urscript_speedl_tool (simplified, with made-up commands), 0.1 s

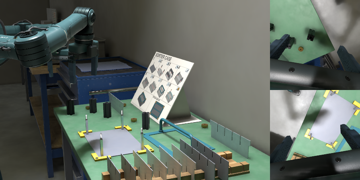R -188 256 1329, -7 99 10, 52 -5 85, 110. L -347 329 1738, 0 100 0, -92 0 39, 110. Base. Camera 529, -1 23 97, 100 3 0

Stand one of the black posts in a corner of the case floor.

right: speedl(in_tool([0.021, 0.048, 0.003, 0.06, -0.27, 0.20]), a=5)
right: rq_move(0)
left: speedl(in_tool([0.000, 0.000, 0.000, 0.00, 0.00, 0.00]), a=5)
left: rq_move(0)
set_base([0.000, 0.000, 0.00])
